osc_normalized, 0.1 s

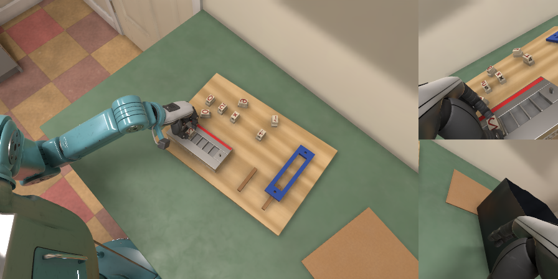R 465 -82 917, 0 0 -100, 100 0 0, 96, tips 15 -12 123, 21 106 124, 4 106 125. L 350 424 862, 18 -13 -97, -65 -76 -2, 8, tips 15 -32 124, 16 -64 125, 6 -45 63. Base. Camera 413 34 1655, -1 41 -91, 100 -4 -3

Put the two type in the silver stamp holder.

[0.000, 0.000, 0.000, 0.000, 0.000, 0.000, -1.00, 0.000, 0.000, 0.000, 0.000, 0.000, 0.000, 0.000, 0.000, 0.000, 0.000, 0.000, -0.006, 0.000, 0.000, 0.000, 1.00, 0.000, 0.000, 0.000, 0.000, 0.000, 0.000, 0.000, 0.000, 0.000, 0.000, 0.000, 0.000]
